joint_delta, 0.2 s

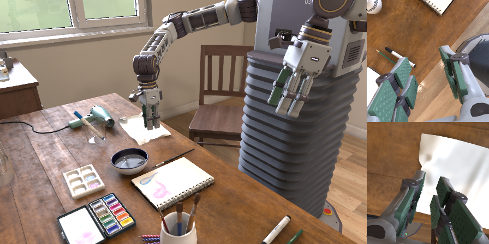R joints 64 59 -82 101 -103 76 -130, 545 -288 61, 1 7 -100, -14 -99 -7, 20. L joints 87 71 -79 130 -92 83 -156, 472 222 289, 21 -15 -97, -57 -82 0, 45. Torso joints 354. Camera 1019 552 535, -54 -72 -44, -80 61 -2

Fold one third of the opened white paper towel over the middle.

R505468486495465524530500 L500501500501500500500500
